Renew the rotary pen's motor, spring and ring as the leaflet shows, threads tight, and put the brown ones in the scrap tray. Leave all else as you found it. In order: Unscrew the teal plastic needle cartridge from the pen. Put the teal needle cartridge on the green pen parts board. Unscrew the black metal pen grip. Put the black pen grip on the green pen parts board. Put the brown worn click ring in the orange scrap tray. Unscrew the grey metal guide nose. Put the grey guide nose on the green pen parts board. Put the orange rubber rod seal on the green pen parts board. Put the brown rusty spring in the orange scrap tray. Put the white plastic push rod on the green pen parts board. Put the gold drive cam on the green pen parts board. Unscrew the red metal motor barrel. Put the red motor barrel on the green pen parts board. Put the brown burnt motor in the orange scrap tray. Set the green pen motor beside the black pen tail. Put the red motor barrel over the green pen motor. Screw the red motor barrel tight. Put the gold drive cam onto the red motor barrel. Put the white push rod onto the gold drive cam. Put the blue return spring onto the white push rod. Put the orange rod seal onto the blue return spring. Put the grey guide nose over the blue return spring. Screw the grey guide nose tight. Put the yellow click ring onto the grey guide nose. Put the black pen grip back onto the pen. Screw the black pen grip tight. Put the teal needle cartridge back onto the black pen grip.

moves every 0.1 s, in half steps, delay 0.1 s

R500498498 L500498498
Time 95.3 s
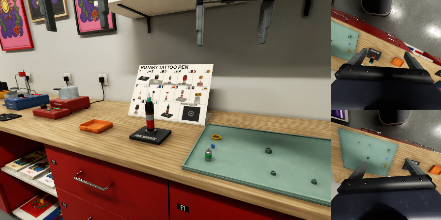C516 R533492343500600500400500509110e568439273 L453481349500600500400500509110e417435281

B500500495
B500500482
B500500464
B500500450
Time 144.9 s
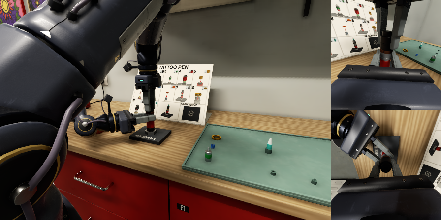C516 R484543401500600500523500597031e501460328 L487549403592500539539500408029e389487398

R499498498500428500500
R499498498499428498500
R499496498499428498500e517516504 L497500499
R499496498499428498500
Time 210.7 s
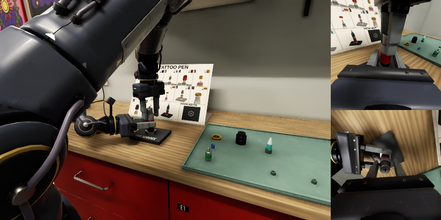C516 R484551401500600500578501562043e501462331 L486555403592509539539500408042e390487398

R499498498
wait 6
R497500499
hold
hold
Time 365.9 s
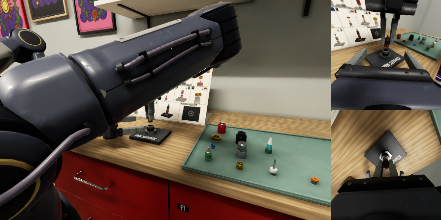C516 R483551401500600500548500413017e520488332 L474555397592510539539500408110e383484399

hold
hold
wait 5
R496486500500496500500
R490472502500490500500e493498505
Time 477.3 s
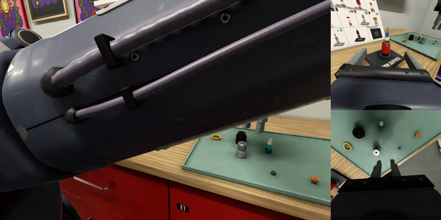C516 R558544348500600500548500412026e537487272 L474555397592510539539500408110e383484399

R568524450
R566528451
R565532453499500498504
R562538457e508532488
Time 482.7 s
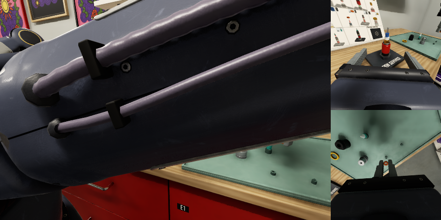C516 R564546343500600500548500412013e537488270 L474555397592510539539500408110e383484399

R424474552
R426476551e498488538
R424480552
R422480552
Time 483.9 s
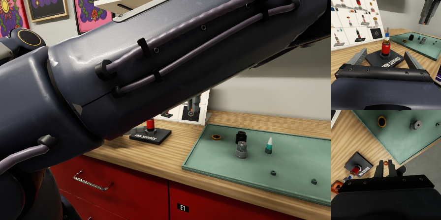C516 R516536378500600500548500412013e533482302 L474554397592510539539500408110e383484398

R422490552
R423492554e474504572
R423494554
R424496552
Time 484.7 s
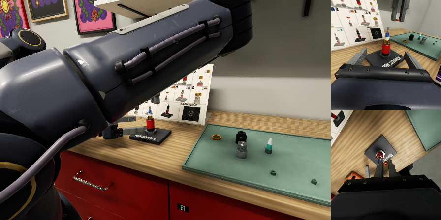C516 R487536399500600499548500412013e520484328 L474555398592510539539500408110e383484399

R474510515
R490514507
R496510500
hold
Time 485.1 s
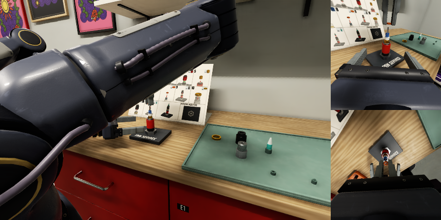C516 R483538401500600500548500412013e519485331 L474555397592510539539500408110e383484399

hold
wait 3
R501498497
hold
hold
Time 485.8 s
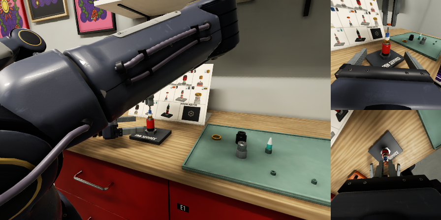C516 R484538401500600500548500412013e519485331 L474555397592510539539500408110e383484399

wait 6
R500500500
R499502503
hold
R498502501
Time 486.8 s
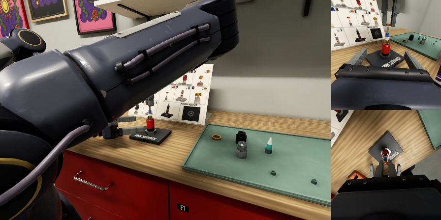C516 R484539401500600500548500412013e519485331 L474555397592510539539500408110e383484399

hold
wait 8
R497500497
hold
R499502498
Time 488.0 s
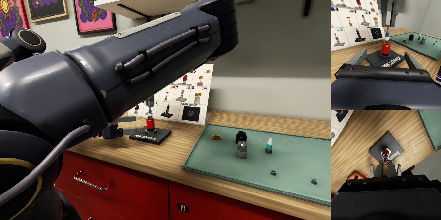C516 R483539401500600500548500412013e519485332 L474555397592510539539500408110e383484399

R499504498
R499504498
R497502499e502510504
R497502499
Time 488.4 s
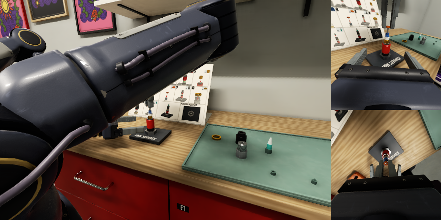C516 R483540401500600500548500412013e519486332 L474555397592510539539500408110e383484399

hold
hold
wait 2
R499500498
hold
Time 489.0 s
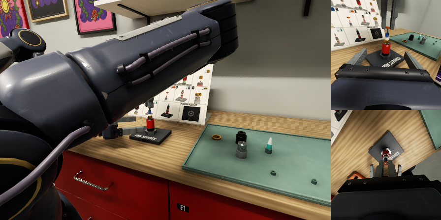C516 R483540401500600500548500412013e519486332 L474555397592510539539500408110e383484399

R499502498
R499504498
R499506498
R498506496
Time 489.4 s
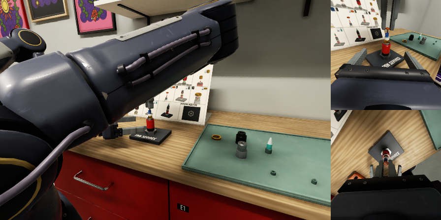C516 R483541401500600500548500412013e519487332 L474555397592510539539500408110e383484399

R498506496
R499506498
R499504498
R499502498
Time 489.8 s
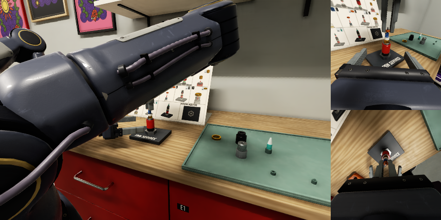C516 R483543401500600500548500412013e520487332 L474555397592510539539500408110e383484399

hold
R499500498
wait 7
R499500498500500500515
hold
hold
hold
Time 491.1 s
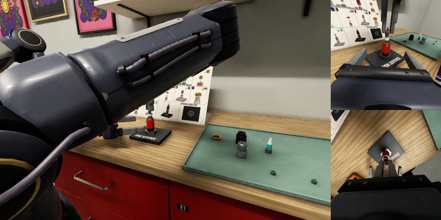C516 R483543401500600500548500412013e520488332 L474555397592510539539500408110e383484399

hold
hold
hold
hold
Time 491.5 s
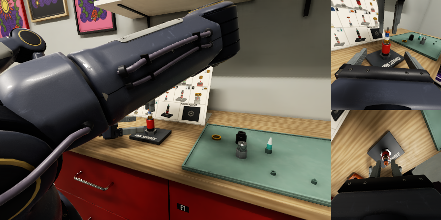C516 R483543401500600500548500412028e520488332 L474555397592510539539500408110e383484399

R497484499
R499470498500500500503
R510462492
R523464482500500500507
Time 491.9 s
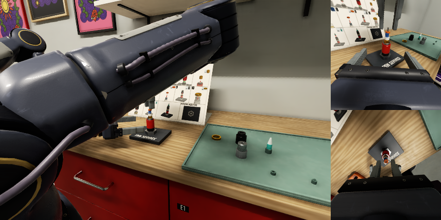C516 R484539401500600500548500413028e519485331 L474555398592510539539500408110e383484399

R549476471e524494464
R571492462500500500505
R581502455
R581504451500500500504e536502437
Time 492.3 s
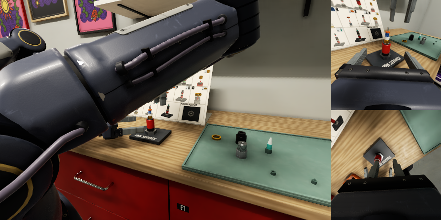C516 R498536394500600500548500412039e526483320 L474555397592510539539500408110e383484399

R577508450
R577512450499500498503
R577512450e527506441
R577514450
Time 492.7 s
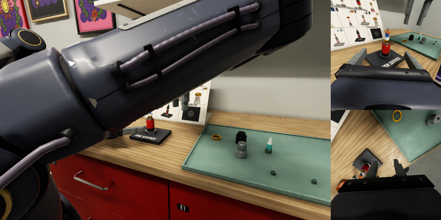C516 R515538383500600500549500413046e532484307 L474554397592510539539500408110e383484399

R580516449
R580518449e518512445
R576516453
R574518454
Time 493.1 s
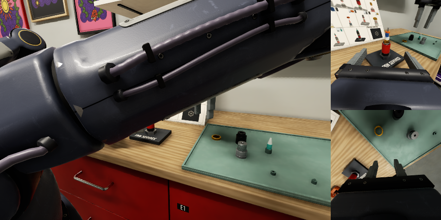C516 R532543373500600500549500413046e536486295 L474555397592510539539500408110e383484399

R572522454
R572530454e512522460
R569540458
R562548463
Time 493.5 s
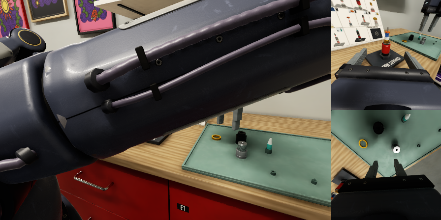C516 R548549364500600500549500413046e538490286 L474555397592510539539500408110e383484399

R540556472
R517558484e511536489
R501556493
R497548499
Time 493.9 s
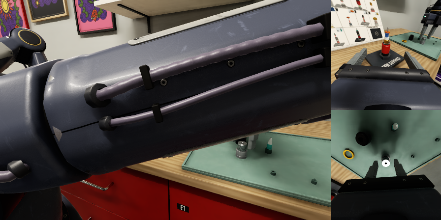C516 R554562360500600500549500413046e540496283 L474555397592510539539500408110e383484399

R496534500
R496522500
R497510499
hold
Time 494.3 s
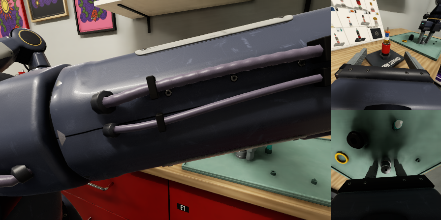C516 R553568360500600500548500413046e541499283 L474555397592510539539500408110e383484399

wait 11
R497496499500500500490
hold
hold
hold
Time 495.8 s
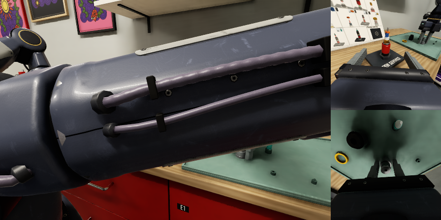C516 R553567360500600500548500413036e541498283 L474555397592510539539500408110e383484399

R498498501502500499464
hold
hold
R497498499
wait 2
R497486499
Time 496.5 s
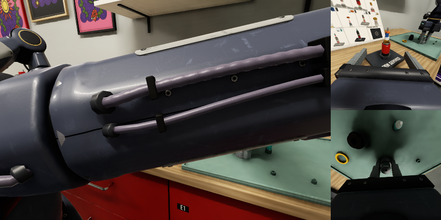C516 R554567360500600500548500413029e541498283 L474555397592510539539500408110e383484399

R497470499
R494454502
R487446505e495480509
R472440516
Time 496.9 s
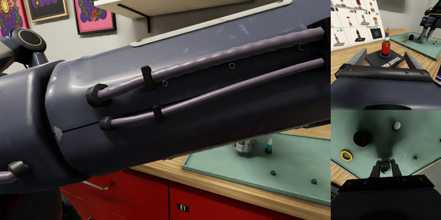C516 R553559361500600500549500413029e540494283 L474555397592510539539500408110e383484399

R457438527
R447444533
R437452535e491482536
R430460536
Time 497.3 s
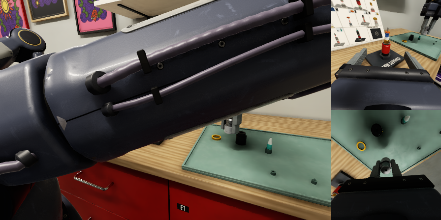C516 R542548367500600500548500413029e538489289 L474555397592510539539500408110e383484399

R427464537
R428466539
R425470538e486492549
R423474539
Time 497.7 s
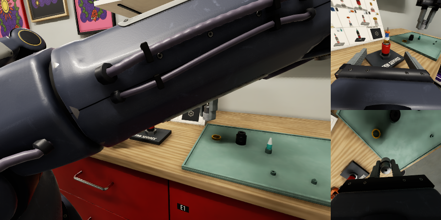C516 R527541376500600500548500412029e535485298 L474555397592510539539500408110e383484398

R424476541
R426478542
R425482543e480500561
R425486543
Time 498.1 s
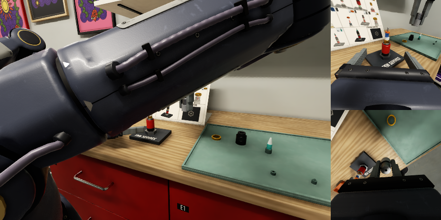C516 R511537385500600500548500413029e531483309 L474555397592510539539500408110e383484398

R426488542
R426490542
R425490543e467504562
R432492540
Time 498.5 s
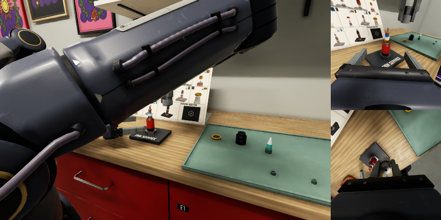C516 R495535394500600500548500412029e524483322 L474555397592510539539500408110e383484398

R440496534
R449498528
R460502519
R476510510
